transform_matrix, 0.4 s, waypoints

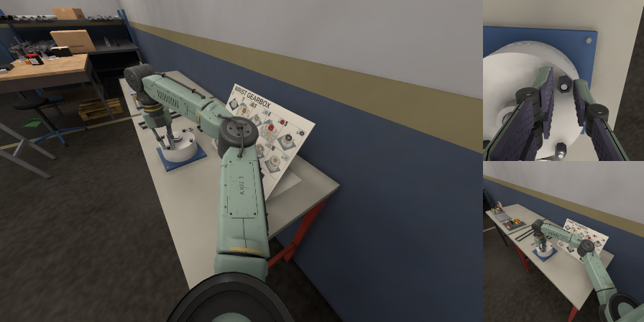R 812 211 99, 1 0 -100, -46 89 0, 20. Base. Head -8 42. Camera 239 -12 489, 73 -10 -67, -14 -99 0
matrix: -0.887 -0.462 0.005 0.812 -0.462 0.887 0.000 0.211 -0.005 -0.003 -1.000 0.099; gripper: 0.020
base: 0.000 0.000 0.000
head: -0.140 0.735

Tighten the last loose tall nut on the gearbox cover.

matrix: -0.913 0.407 0.004 0.813 0.407 0.913 -0.004 0.206 -0.005 -0.002 -1.000 0.099; gripper: 0.000
